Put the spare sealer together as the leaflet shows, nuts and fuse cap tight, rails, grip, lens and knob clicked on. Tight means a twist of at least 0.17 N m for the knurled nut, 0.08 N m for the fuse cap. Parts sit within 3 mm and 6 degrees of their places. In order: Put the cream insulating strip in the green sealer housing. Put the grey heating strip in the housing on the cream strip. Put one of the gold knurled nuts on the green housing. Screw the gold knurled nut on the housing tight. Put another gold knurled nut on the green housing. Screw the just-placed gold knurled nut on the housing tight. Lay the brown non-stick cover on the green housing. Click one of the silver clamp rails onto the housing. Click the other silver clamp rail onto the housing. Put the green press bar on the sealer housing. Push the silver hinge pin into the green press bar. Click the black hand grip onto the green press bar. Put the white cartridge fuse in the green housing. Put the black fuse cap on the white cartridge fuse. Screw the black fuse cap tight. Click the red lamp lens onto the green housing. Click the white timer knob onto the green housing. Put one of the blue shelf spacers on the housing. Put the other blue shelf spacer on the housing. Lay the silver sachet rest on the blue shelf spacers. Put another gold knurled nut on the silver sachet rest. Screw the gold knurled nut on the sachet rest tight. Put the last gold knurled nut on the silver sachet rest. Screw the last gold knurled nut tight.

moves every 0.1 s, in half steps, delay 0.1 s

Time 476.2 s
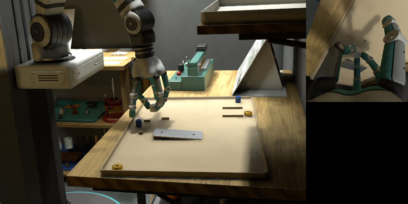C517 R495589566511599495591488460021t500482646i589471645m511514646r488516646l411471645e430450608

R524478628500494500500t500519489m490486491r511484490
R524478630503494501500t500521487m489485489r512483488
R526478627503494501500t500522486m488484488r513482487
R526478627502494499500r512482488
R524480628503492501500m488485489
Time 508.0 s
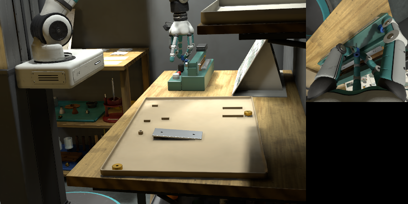C517 R527581705503600499597497476011t500485646i589471645m508510646r492511646l406469643e453466654

hold
R497500499
hold
hold
R497514499
R497530499
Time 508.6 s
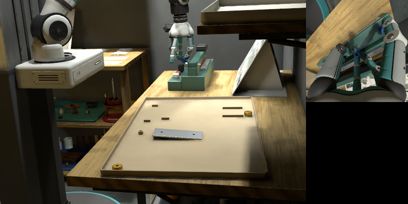C517 R527582705503600499597496476011t500485646i589471645m508510646r492511646l406469643e453467654

R497534499
R499528498
R497516497
hold
R497498499
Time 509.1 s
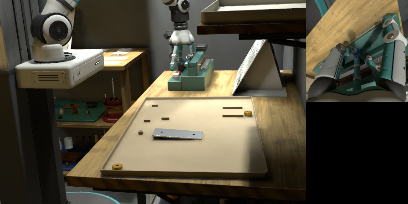C517 R527590705503600498597497476011t500485646i589471645m508510646r492511646l406469643e456469656

Rm491491493r507489493
Rt500512493m493493495r506491494
Rt500504498m498498498r502497498
Rt500499500m501500500r500501500
Rm501500500
Rt500499500m501500500r500501500
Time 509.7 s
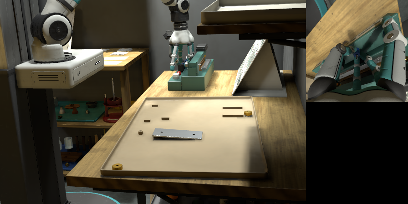C517 R527590705503600499597496476014t500484646i589471645m509511646r491512646l406469643e456469656

Rm500501500r500501500
Rt500498499m501502499r499502499
Rm501502499
Rr499501500
Ri511497494m502502501r498502501l492497494
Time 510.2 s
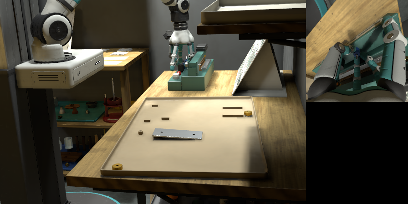C517 R527590705503600499597496476018t500481646i589471645m510513645r491514645l406469643e456469656

Rt500500501m501502501l491497494
hold
Ri505498497
hold
hold
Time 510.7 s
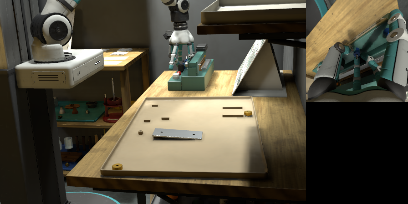C517 R526590705503600498597496476020t500481647i600467639m511514646r490514646l397466638e456469656

R499478498m501502501
R499458498r499502501
R497450499i504499497r499501500l496499497
R497456499i508498494l493498495
R497472499i509497493l492498494
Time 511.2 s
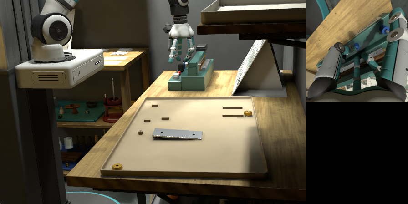C517 R527581705503600499597496476022t500481647i604466636m511516647r489516646l394466635e453466654

Rt500499500i507498494l494498495
Ri505498496
Ri504499497l498499497
R497492499t500498500m501502500r499501500
R497468499t500495500m503505500r497504500l498499498
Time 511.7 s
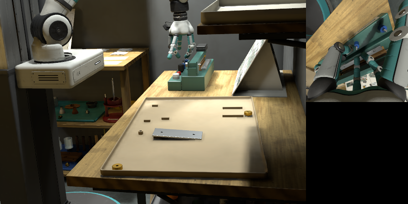C517 R527579705503600499597496476024t500480647i613463629m512516647r488516646l390464632e452466654

R499440496t500492500m505507500r495507501l496499496
R497420482500504500500t500490500m506509500r494509501l496499496
R495416459500510500500t500489500m507509500r493510500
R491446420501518502500t500488500m507510500r493510500l497499497
R488482387501526502500t500488500m508510500r493510500l498499498
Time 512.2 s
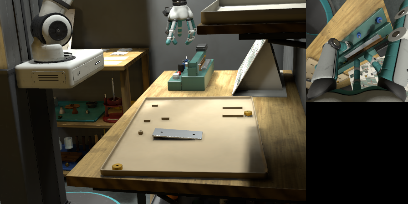C517 R526562696503600499595497468051t500466647i613463629m519527647r480527646l390464631e445458645

R489506371501532502500t500488500m508510500r493510500
R488514369501532502500l497499497
R488516369501530502500
R489516371501530502500m501502500
R487516372499532503500r499501500
